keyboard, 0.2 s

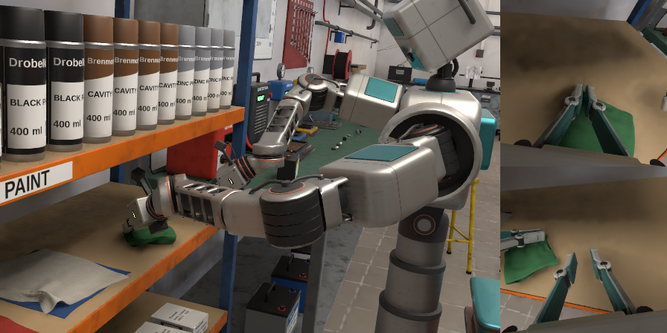R -138 451 1417, -81 59 0, 0 0 100, 27. L -256 482 1300, -48 55 68, 77 -10 62, 5. Camera 1424, 2 23 97, 100 -9 0

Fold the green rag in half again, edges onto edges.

L> a1 s1 x1
